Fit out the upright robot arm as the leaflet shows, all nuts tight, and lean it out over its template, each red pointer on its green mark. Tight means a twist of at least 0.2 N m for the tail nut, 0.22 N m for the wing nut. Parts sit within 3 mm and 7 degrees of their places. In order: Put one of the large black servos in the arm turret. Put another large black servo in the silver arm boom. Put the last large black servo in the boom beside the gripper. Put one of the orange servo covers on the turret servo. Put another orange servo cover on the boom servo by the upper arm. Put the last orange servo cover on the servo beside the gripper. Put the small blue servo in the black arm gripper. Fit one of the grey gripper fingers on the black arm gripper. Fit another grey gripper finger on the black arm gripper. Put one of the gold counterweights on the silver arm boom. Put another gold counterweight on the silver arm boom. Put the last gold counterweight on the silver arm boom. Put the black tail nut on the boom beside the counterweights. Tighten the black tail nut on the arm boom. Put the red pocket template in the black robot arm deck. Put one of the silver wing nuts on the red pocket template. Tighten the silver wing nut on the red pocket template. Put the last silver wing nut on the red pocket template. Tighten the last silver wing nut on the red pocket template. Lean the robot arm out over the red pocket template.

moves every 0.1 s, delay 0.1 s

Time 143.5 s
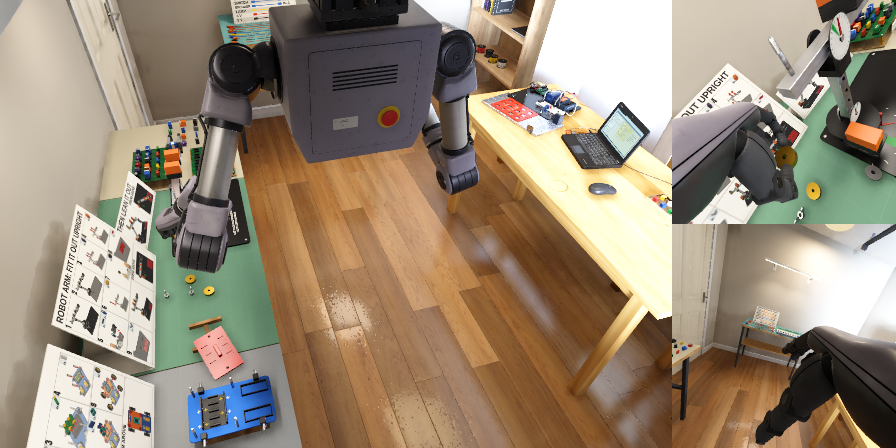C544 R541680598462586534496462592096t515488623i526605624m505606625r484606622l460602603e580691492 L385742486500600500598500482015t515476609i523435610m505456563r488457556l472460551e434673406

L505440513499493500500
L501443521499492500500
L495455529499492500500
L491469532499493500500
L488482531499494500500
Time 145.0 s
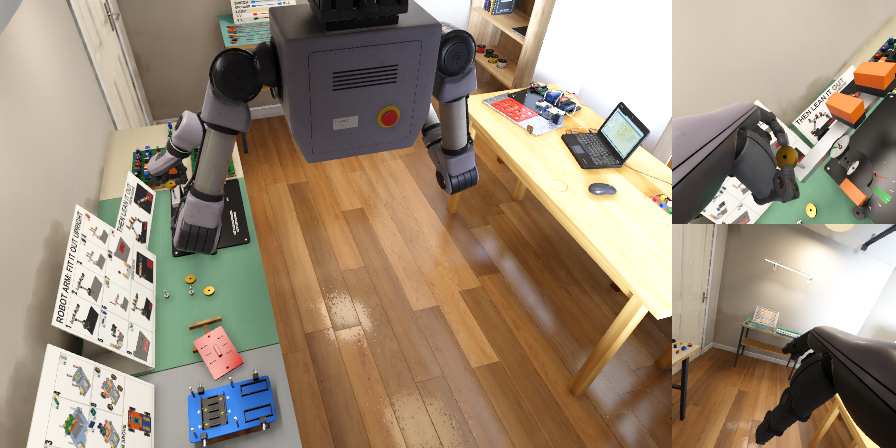C544 R541680598462586534496462592096t515488623i526605624m505606625r484606622l460602603e580691492 L381713504500600499600500502016t516476609i523435610m505456565r488458558l473461553e424683427

hold
L500501501502500499500
L501502501504500499500
L501503500505500499500t501497498i500505498m500500501r500500501
L501505500i500504498
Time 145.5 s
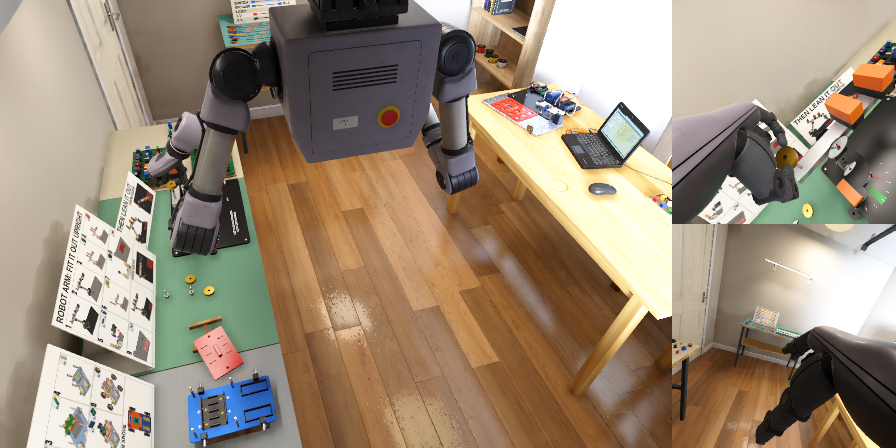C544 R541680598462586534496462592096t515488623i526605624m505606625r484606622l460602603e580691492 L381713505501600502600499502015t516476609i522436610m505456565r488458558l473461553e424682426

L500505500m500501502r500500502l500500501
L501506500
L501506500
L501506500
L500506500t500498499i499506498
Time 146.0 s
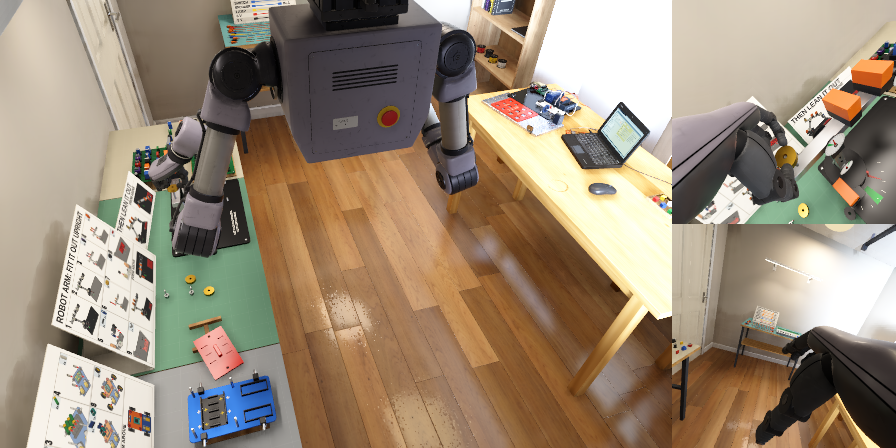C544 R541680598462586534496462592096t515488623i526605624m505606625r484606622l460602603e580691492 L381716505501600504600499502015t516475609i523435610m505457567r488458560l473461554e425682424

L501506500t500497499i499507497r500500499
L501506500t500498499i499506497
L501506500t501498499
L501507499t501497499m500499499l500500499
L501499500t501495498i499507497m500499498r500500499
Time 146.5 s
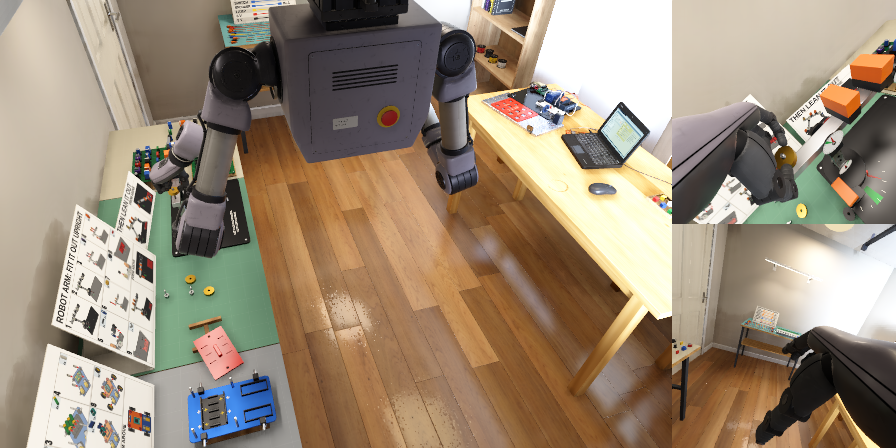C544 R541680598462586534496462592096t515488623i526605624m505606625r484606622l460602603e580691492 L381719505501600504600499502014t515475609i523435610m505457567r488458559l473461554e427682424

Lm500500497r500499498l500499498
Lm500500497l500499498
Lt500498499i500500501r500499498
L499499500t500498500m500499498l500500499
hold
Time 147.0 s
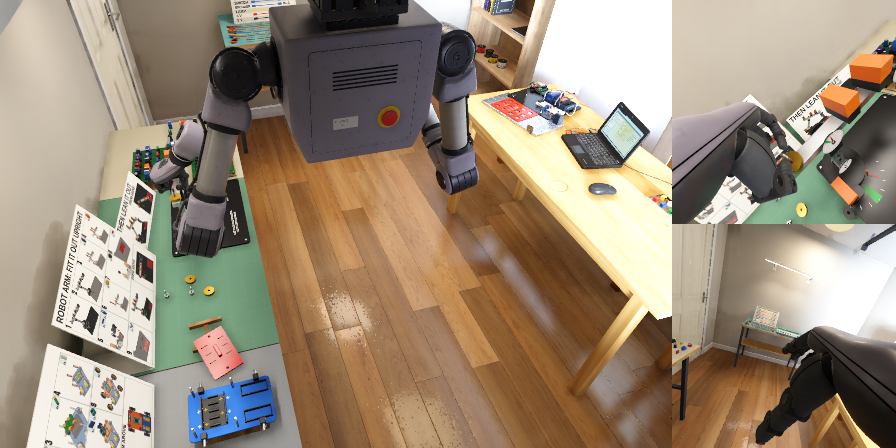C544 R541680598462586534496462592096t515488623i526605624m505606625r484606622l460602603e580691492 L382718505501600504600499502006t516470606i522441608m505456564r488457557l472460552e427683424

L500501499t499502502i500494502m500501511r501504508l501503507
L501504499l501503507
L500506500
L500506500i500499500r500499504l500500503
L500506500r500499502
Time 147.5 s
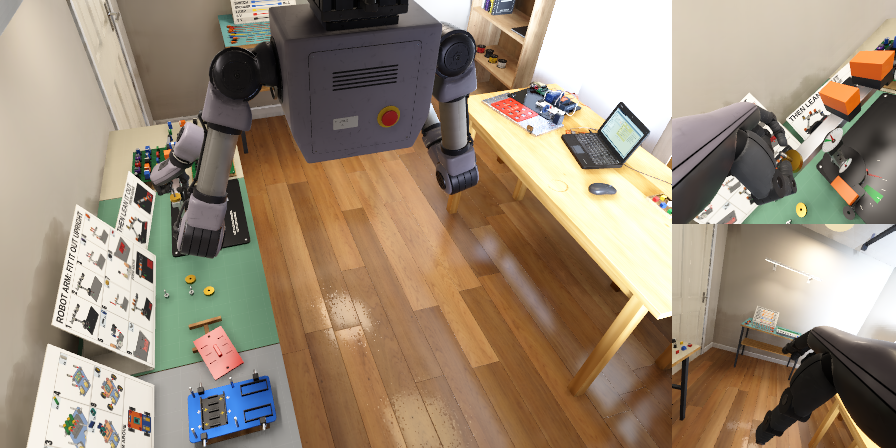C544 R541680598462586534496462592096t515488623i526605624m505606625r484606622l460602603e580691492 L382720505501600504600499502010t515471608i522435610m505457574r489461564l473463558e427683424

L500506500
L500506500
L500506500
L501506500
L500506500
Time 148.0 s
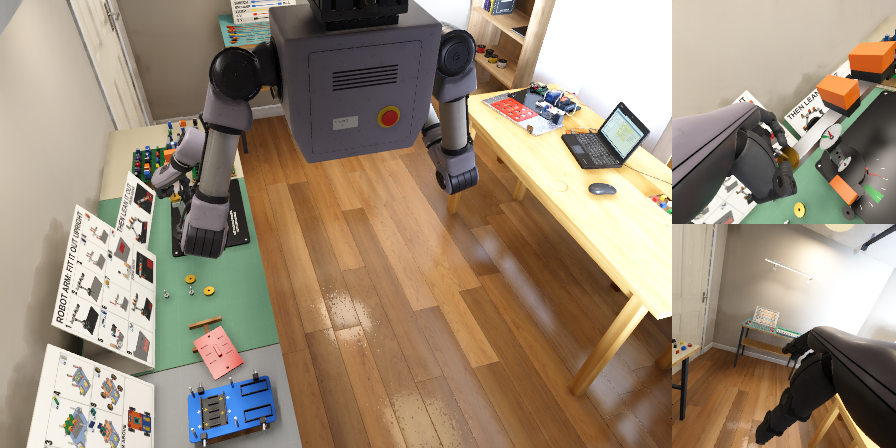C544 R541680598462586534496462592096t515488623i526605624m505606625r484606622l460602603e580691492 L382723505501600504600499502011t515472609i522435610m505457574r489460566l473463560e429683424

L500505500
L500503499
hold
L500500500
hold
Li500499501
hold
